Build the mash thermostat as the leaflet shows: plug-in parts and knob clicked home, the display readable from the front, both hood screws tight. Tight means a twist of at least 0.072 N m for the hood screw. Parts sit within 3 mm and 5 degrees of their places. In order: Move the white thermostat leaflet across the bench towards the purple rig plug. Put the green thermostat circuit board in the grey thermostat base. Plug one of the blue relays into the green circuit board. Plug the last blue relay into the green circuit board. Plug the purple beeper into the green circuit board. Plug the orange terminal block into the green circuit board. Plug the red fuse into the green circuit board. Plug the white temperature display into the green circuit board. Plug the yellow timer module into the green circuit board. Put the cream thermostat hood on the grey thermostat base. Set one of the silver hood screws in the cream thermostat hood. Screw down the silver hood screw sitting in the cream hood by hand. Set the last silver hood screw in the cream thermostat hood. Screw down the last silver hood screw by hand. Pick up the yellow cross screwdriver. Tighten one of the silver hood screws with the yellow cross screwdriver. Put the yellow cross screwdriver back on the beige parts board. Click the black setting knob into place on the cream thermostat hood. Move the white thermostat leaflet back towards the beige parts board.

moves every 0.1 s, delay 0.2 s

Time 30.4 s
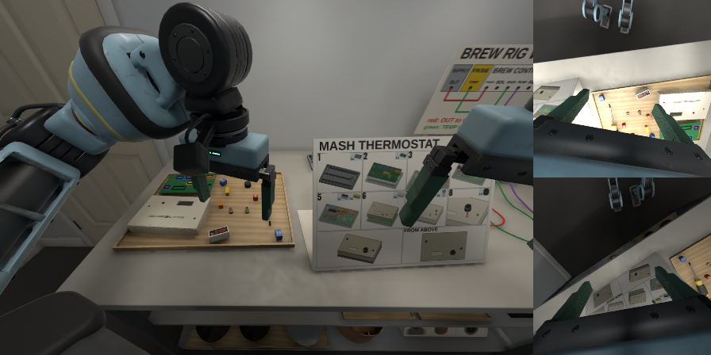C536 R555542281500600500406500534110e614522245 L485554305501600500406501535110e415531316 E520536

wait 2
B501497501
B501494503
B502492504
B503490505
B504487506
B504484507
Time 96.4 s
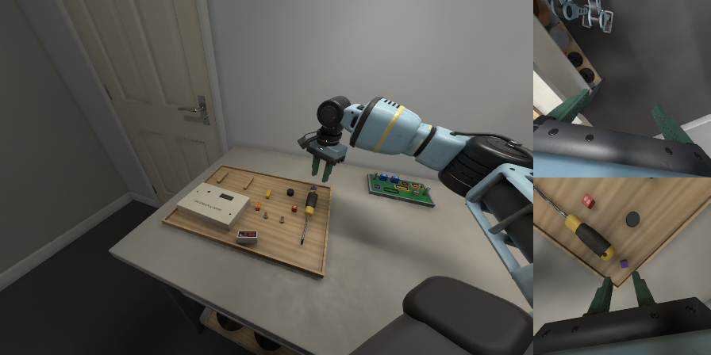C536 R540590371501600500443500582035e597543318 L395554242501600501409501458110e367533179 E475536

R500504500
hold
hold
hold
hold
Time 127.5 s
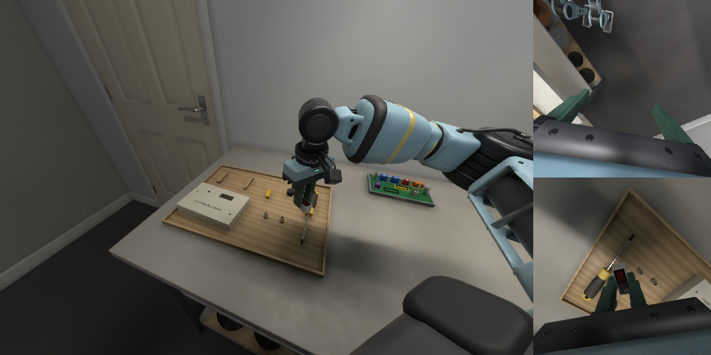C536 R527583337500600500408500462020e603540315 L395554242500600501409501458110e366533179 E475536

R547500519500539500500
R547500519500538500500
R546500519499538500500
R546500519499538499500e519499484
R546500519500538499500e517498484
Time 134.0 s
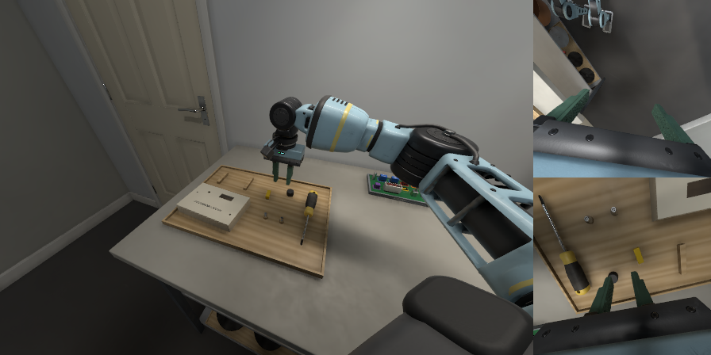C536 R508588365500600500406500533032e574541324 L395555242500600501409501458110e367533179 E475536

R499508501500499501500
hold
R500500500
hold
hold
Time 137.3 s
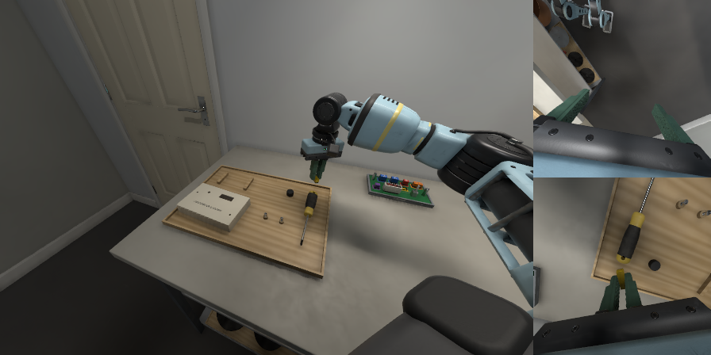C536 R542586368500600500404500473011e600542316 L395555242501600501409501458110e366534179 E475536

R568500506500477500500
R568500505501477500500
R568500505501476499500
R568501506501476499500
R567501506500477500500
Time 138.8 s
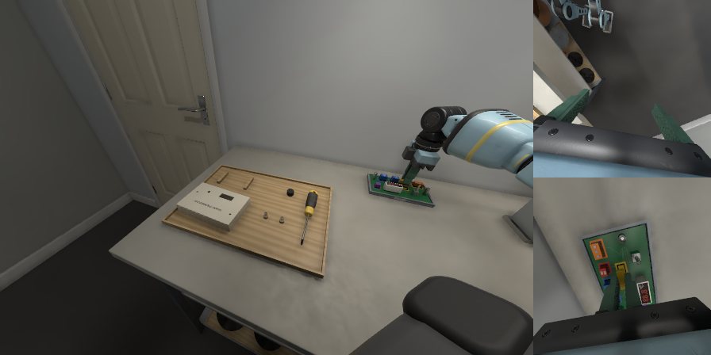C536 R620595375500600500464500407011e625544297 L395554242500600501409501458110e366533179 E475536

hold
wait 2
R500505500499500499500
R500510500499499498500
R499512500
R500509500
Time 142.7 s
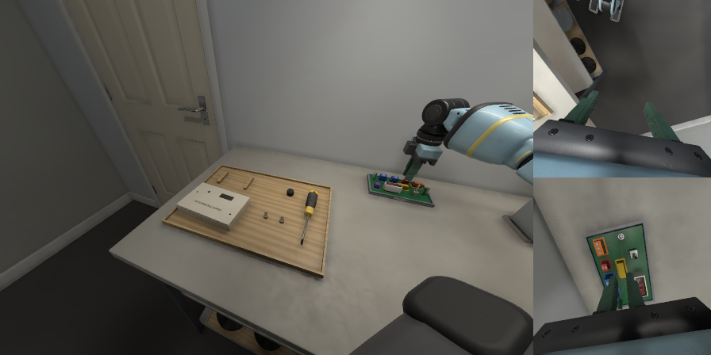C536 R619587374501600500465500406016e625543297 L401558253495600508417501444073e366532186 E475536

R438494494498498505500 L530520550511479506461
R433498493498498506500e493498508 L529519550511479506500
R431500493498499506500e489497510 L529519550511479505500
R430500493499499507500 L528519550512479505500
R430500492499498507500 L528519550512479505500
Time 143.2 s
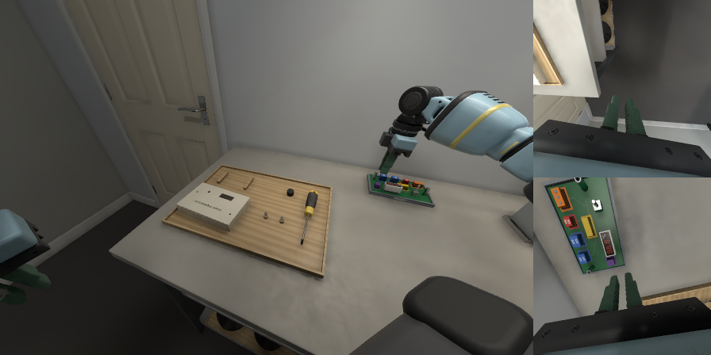C536 R586581371492600498467495406012e620541302 L418570283478595522448508415012e374529220 E475536

R431500493499498507500 L528519549511479505500
R431500493498498507500 L525517544510481505500e538502548
R430500493498498507500 L521514537509484505500
R429499492499498506500e471498519 L515509527507489504500
R429499492499498506500e468497519 L509506517504493502500
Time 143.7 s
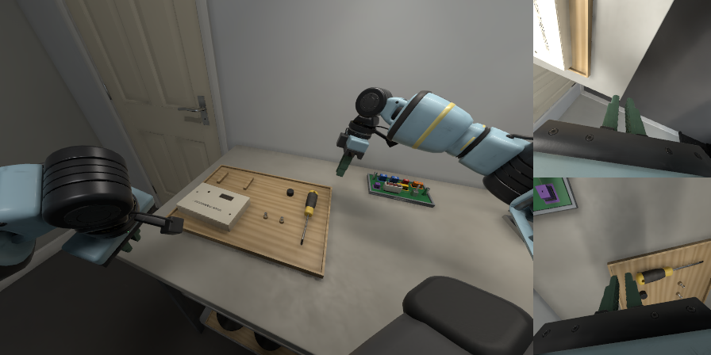C536 R549582367480598495471489405012e609542311 L431579307460588527480521404012e391530247 E475536

R431498493499499506500e467499517 L503503507502496501500
R431499493499499507500e462501518 L501501502501499500500
R431499493499498507500e460501516
R431499493499498507500e458502514
R432500493499499506500e455503512
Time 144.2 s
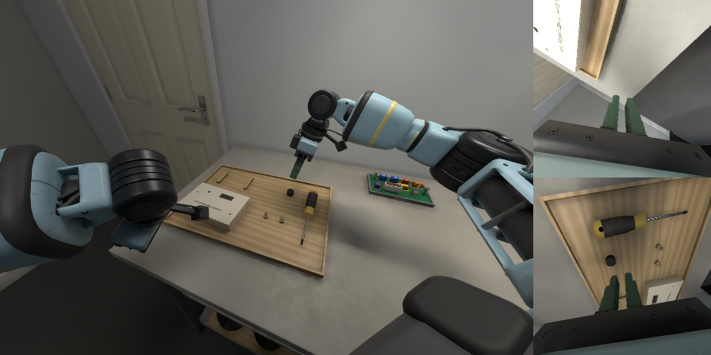C536 R515581363471595492475484404012e594541319 L434581311457586528486524404012e396532251 E475536

R431499493499499506500e451501510
R430499493500498506500e448503507
R431499493500498507500e448501504
R430499493499499507500
R432499494499499506500
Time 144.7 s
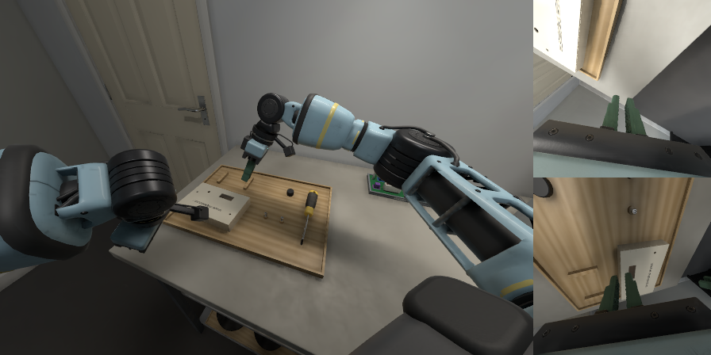C536 R478581358461591489480480404012e569542325 L434581311457586528486524404012e396532251 E475536

R437498494500499506500
R444499495500499506500
R459499497500499504500
R474499498500499503500
R489499500
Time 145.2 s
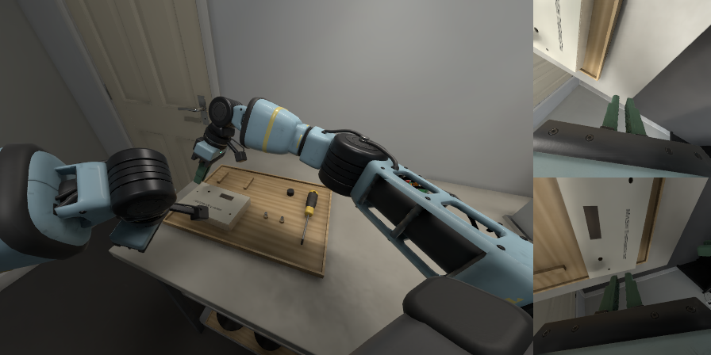C536 R445580354452586486485476404012e539543321 L434581311457586528486524404012e396531251 E475536

hold
R500500501
hold
B500500499
B501504490
B504511473
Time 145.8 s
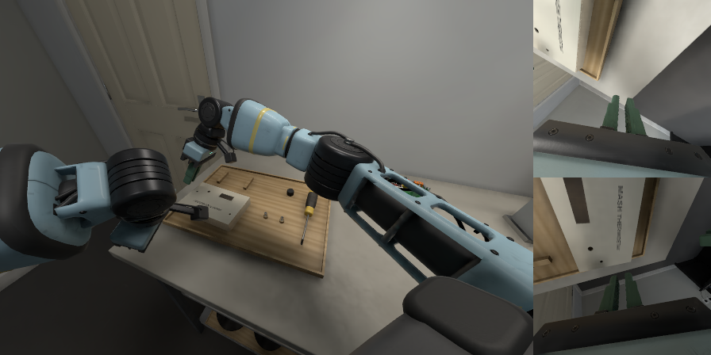C536 R440580354450586486486476404012e531543319 L434581311457586528486524404012e396531251 E475536

B508518456
B510522444
B511524439
B510523440
B508520450
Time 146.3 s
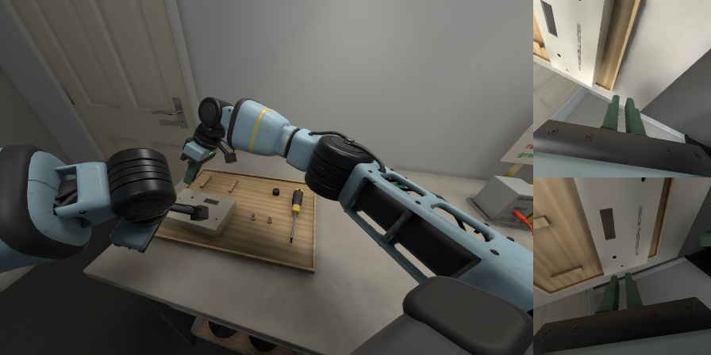C536 R440580354450586486486476404012e530543319 L434581311457586528486524404012e396531248 E475536

B506514466
B503506484
hold
hold
hold
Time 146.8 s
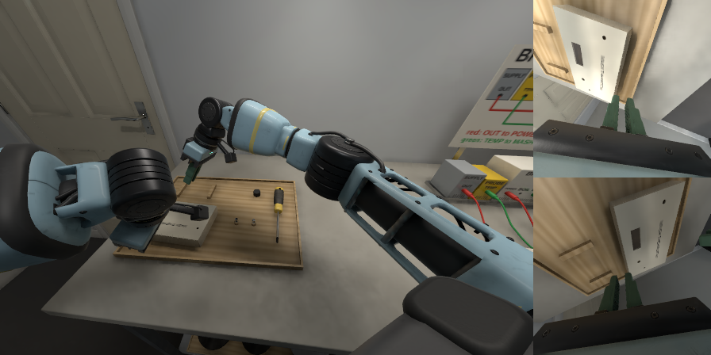C536 R440580354450586486486476404012e532543319 L434581311457586528486524404012e396531251 E475536

hold
hold
hold
hold
R498509498500500500488 L498510503500500500488
R496519497 L495520507
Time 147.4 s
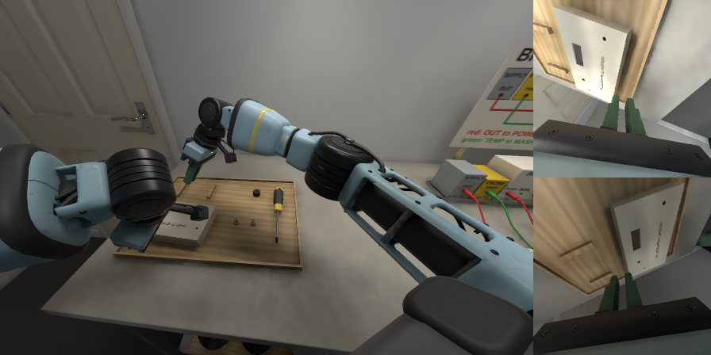C536 R440580354450586486486476404012e531543319 L434581311457586528486524404012e396531251 E475536

R494526496 L495527509
R494527495 L496528508
R496528496 L497526505
R497526498500501500500 L499521503e500509501
R498520498 L501513504
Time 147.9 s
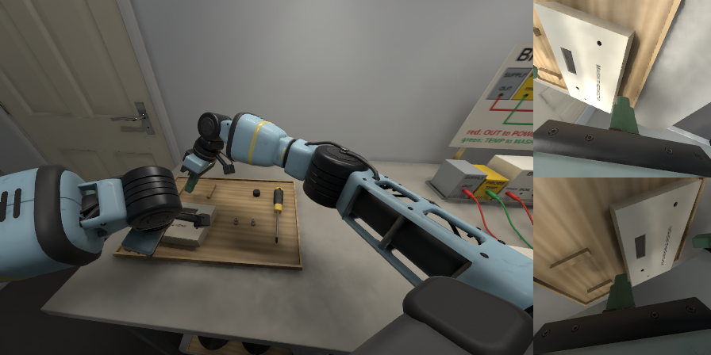C536 R438590352450586486486476404000e531548318 L432591314457586528486524404000e396537252 E475536

R499515497 L501504506
R500507496 L501500508
R500503494 L502500507
R499500493 L501500505
R498501491 L501500503501501500500
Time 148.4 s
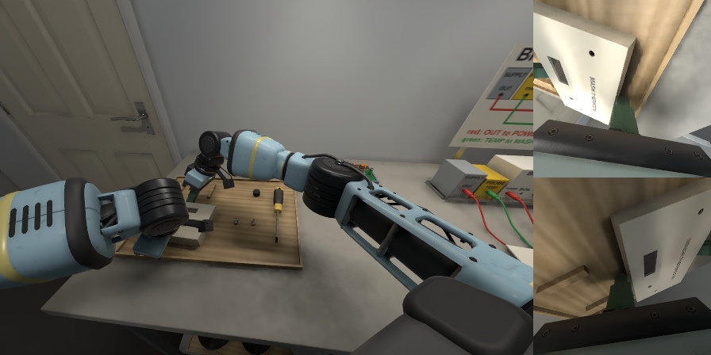C536 R437599350450586486485476404000e532554319 L432596318457586527486524404000e398540254 E475536

R497501491
hold
hold
hold
R497494492 L500494504
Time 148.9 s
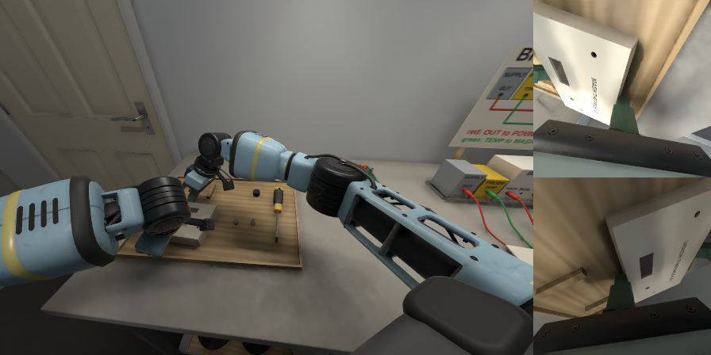C536 R438599350450586488484477404000e533554319 L432596318456586527485523404000e398540254 E475536

R497488491e500491501 L500488505
R499485491498503500500 L499484507502505500500
R502487492498509500500 L496485508502511499500
R505492491498515501500 L493490509502517499500
R507496489498519501500 L491495510502521499500e482496484
R507498488498521501500 L491497510502523499500e482497483
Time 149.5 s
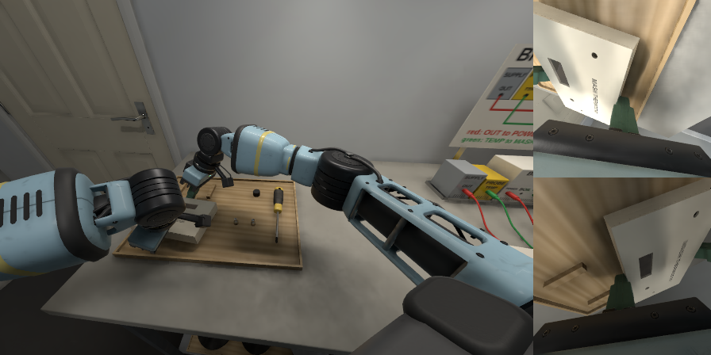C536 R439594350450586494474478406000e539550321 L431591319460586531476522406000e395537251 E475536

R506498487497522501500 L492497511502524499500e482498482
R505498487497522501500 L493497512502524499500
R505498487498522501500 L494497513502524499500
R504499486498522501500 L496497514502524499500
R503499486498522502500 L497498515502525498500
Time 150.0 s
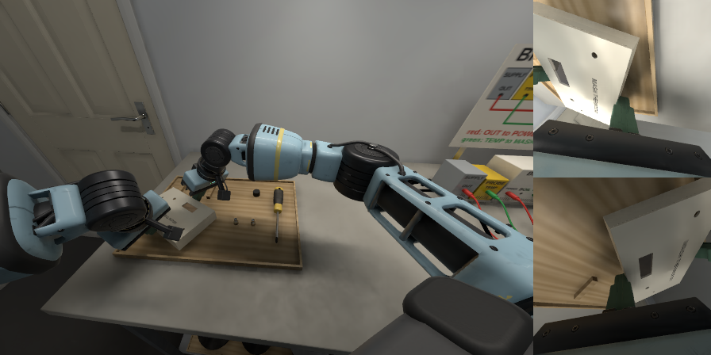C536 R445593347451586515438478425000e549547324 L425591322475586544440522423000e386537242 E475536

R501498486498522502500 L498498515502525498500
R500497485499521502500 L499498515502524498500
R499498485499521501500e490492498 L501498515502524498500e496503495
R498498485499522502500 L503498515502525498500e499503499
R497498486499522502500 L504497516501525498500
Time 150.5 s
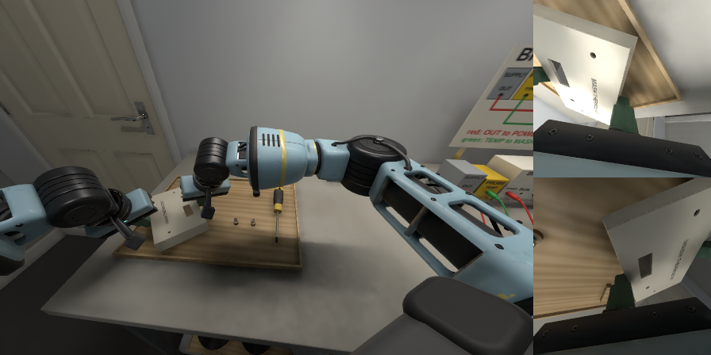C536 R449593344460586532415478453000e549544324 L420591328493586550416522451000e382539237 E475536

R496498486499522502500 L506498516501525498500
R495498486499522502500 L508500515501525498500
R494497486500522503500 L509499515501525497500
R493497487500522503500 L511499515501525497500
R492498488500523502500 L512499514501525497500
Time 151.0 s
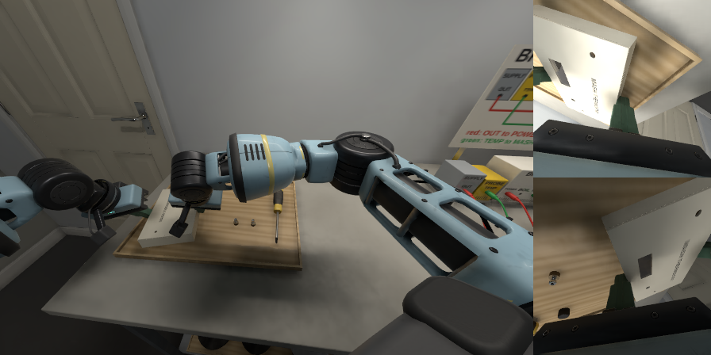C536 R451594337479586546403478496000e539542321 L418591336516587547403522494000e383543239 E475536

R491498489500523502500e471498489 L513499513500525498500
R490497490500522503500e473498489 L514500513500525498500
R490497492501522503500e474501488 L516500512499525497500
R489497493501522503500e472501486 L516500511499524497500
R489497495501519503500 L516499509499521498500
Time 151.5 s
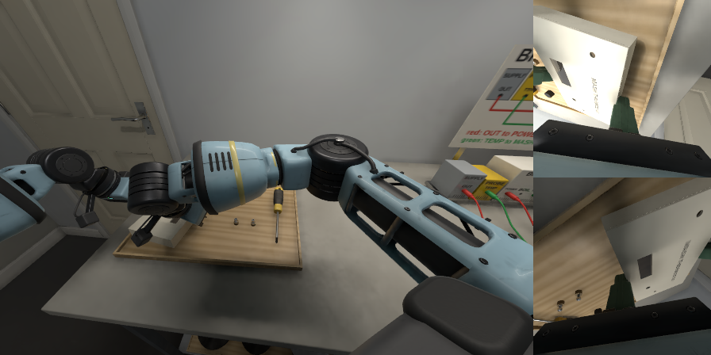C536 R450594332498586551408478533000e528542317 L418590343533586538407522531000e390547247 E475536

R490497497501514503500 L516501505499517498500
R493497500502508502500
R494497502 L512500498499505497500
R495498503502500503500
hold
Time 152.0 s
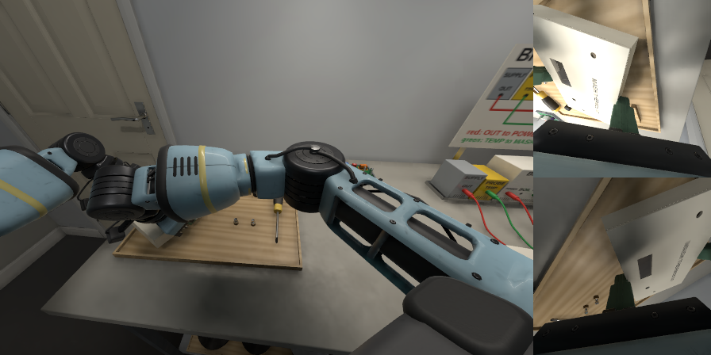C536 R448593328513586549422479558000e518543312 L420590348542586527420522556000e402547257 E475536

R496498505
hold
L510501496
R497502504502500501500 L511506496498502496500
R498506503502500499500 L511512497499502494500
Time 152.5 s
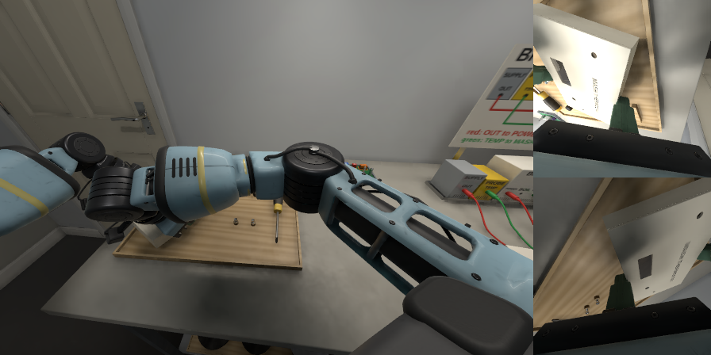C536 R448594328513586549422478558000e518543312 L420590348543586527421522557000e402547257 E475536

R498509503502500499500 L511514497499502494500
R497508504502500500500 L510512496
R497507504 L509510496
R496506504 L509509496
hold
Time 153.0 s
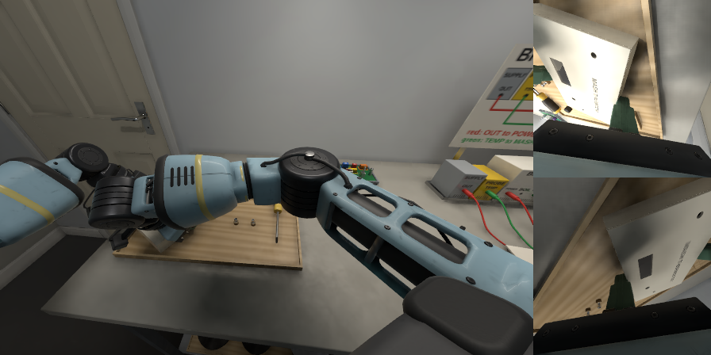C536 R449598328517585550421481559000e517546311 L421596348546584527422524557000e402551257 E475536

R496503504
hold
hold
R501501500 L504503501
R506498496 L499499504
R507487495 L497488506
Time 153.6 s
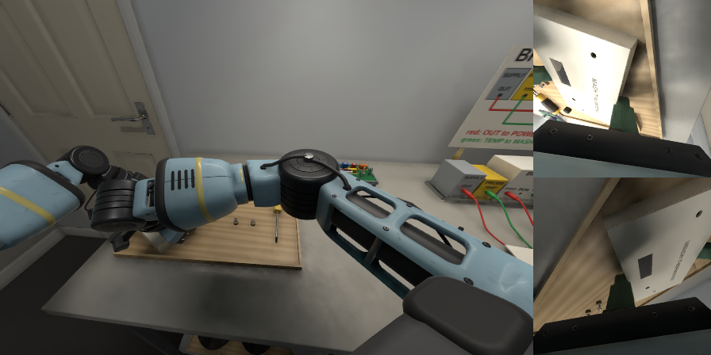C536 R449599328516585551421480558000e517546312 L421596349547584527422525558000e403552258 E475536

R506476497500497501514e508484505 L495475502499502501514
R504477500496486501512 L493476489496511509512
R505484506491473501500 L490483476492522518500
R506493510488462501500 L489490468489531525500
R506497511487456502500e546501518 L487494463488535529500e499480499
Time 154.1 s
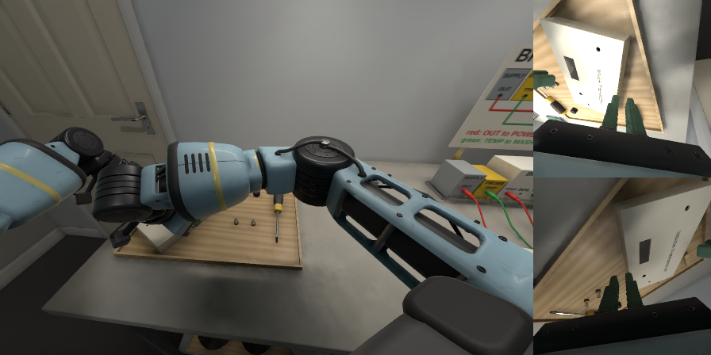C536 R452590328504588547411482542012e526541317 L418588345540590514430521569012e412544263 E475536

R507499508486454500500e541503514 L485496461488536530500e489481495
R507498507487455499500e533505509 L485497463488535530500e486482492
R507499507489460497500 L491497472493531527500
R508499507491465495500 L496498479498527524500
R508499506492468494500 L498499483502525521500
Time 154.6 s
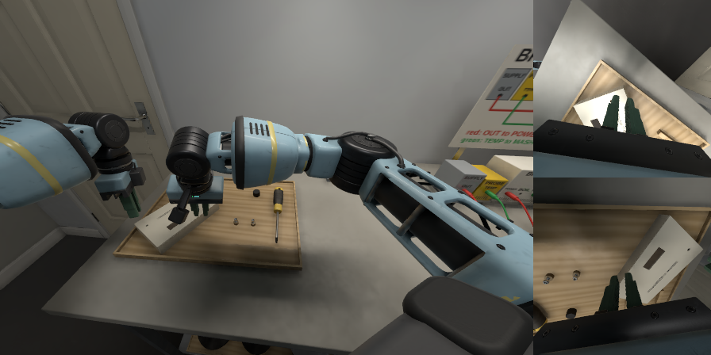C536 R455589332479596517406485470012e545543323 L412586327488598487475510596012e406534259 E475536

R509498506492467494500 L500498485505526521500
R510499506492465493500 L503498487507527522500e485481484
R511498507493463492500 L507497488509529524500e488483486
R514498510496458489500 L510497487510532526500e490484487
R515498513498454487500 L511497487510531525500e494485490
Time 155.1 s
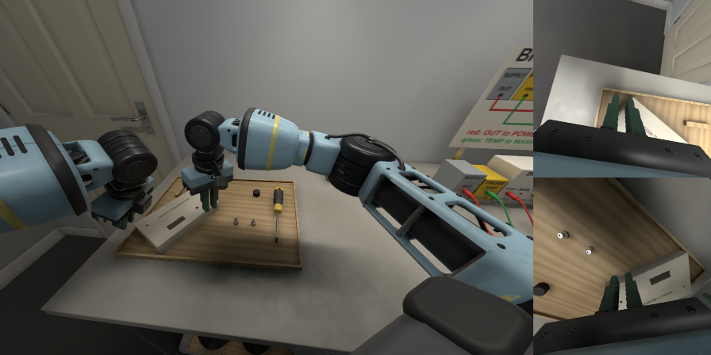C536 R461588336489599491440486421012e542544322 L413584320447583514523499597012e398525251 E475536

R514498514499453486500 L510497490508524519500
R512498515500453486500 L507499494504515511500
R508498516504453486500e473488488 L503499498501507505500
R503499516507454487500e481488489
R499499516509454488500e487489492
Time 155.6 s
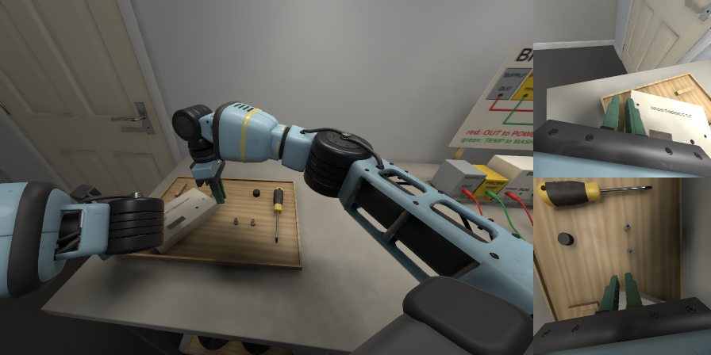C536 R467587343521598495518491402012e527539317 L417583315435562545557500582012e396521248 E475536

R495499517510453489500
R492499518511453490500
R490500518512454492500
R489499518513454495500
R488499517514453498500e530490512 Le501500500
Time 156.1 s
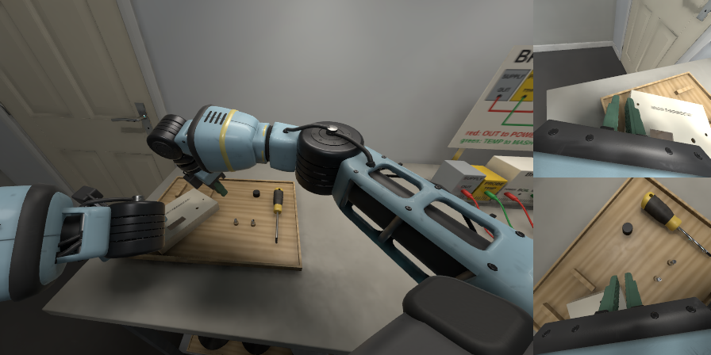C536 R465588352529590532581495441012e524536315 L417584316435562545557500582012e396521248 E475536

R486498516514453499500e534490512
R485498514514454501500e537495512
R483498512513454505500e544501513
R483500511511454508500e548508511
R484498509510455509500e545511509
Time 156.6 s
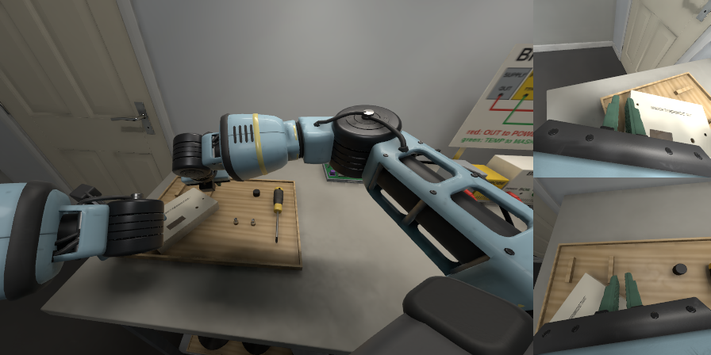C536 R456586360481575563595498531012e544531322 L417583315436562545557500582012e396520248 E475536

R486498507509460508500
R490498505507469507500
R493499503504481505500
R497500502502491503500
hold
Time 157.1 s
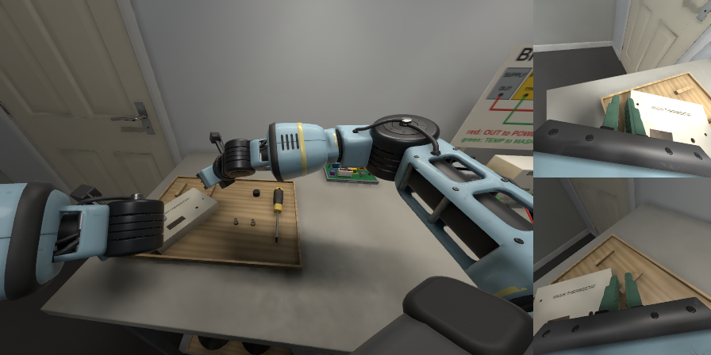C536 R450585363436562546558500581012e560536324 L417583315435562545557500582012e396520248 E475536

hold
R500500500
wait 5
R499501500
hold
hold
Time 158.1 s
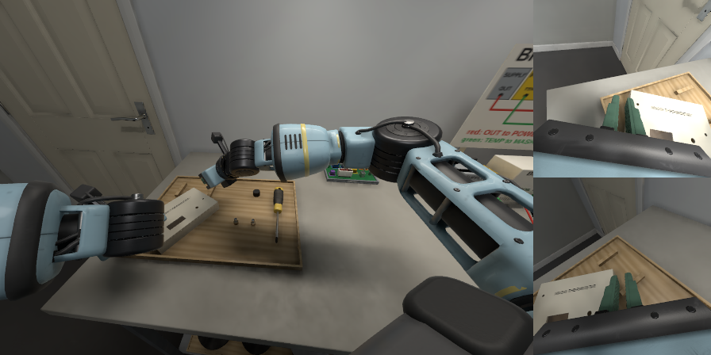C536 R450585363435561544556500583012e561537324 L417583315435562545557500582012e396520248 E475536

hold
R500508497500501500488 L501509502501500500488
R500517495 L502518503
R500523496 L502523503
R499521498500500499500 L501522502500499500500
R499518497 L501519502
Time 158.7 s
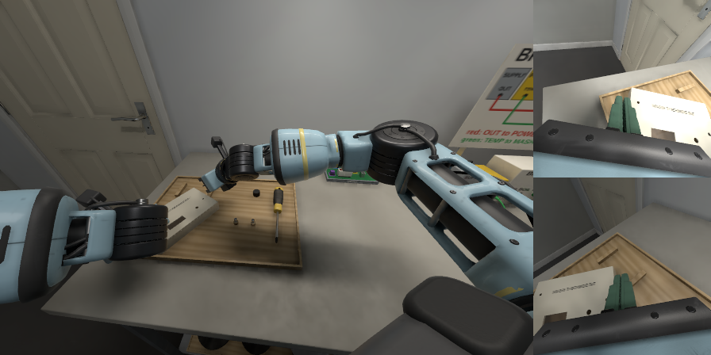C536 R449590362435561545557500582000e560540325 L417588316435561545557500582000e397524250 E475536

R499512497 L502513502
R498507496 L503506504
R496502495 L504502505
R496500494 L504500506
R496500495 L503500505
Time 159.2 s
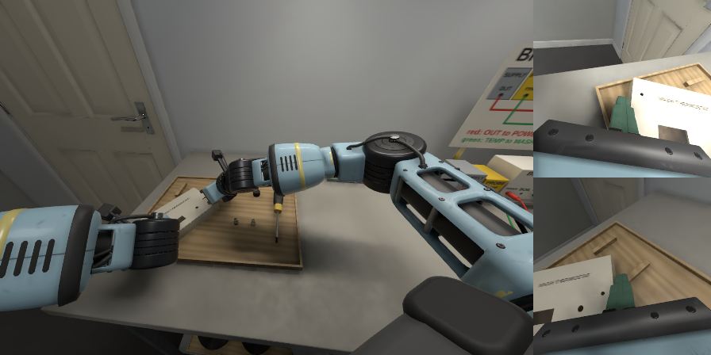C536 R448597360435562545557500582000e559544325 L418595318435561545556500583000e399528253 E475536

R496500494 L503500505
R496500494499499501500
hold
R495500494
R495499494 L503499503
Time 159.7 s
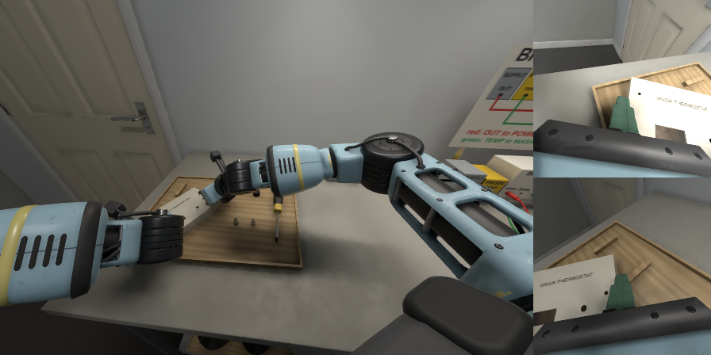C536 R448597360436562546558499581000e559544325 L419595319434561544556501583000e400528254 E475536

R495494493 L504494504
R495488493 L504488504
R495478493 L504478504
R497472494499499501500 L505472506502502500500
R504473497499502501500 L507472512502506500500
R512479499499506501500 L510478520501510499500
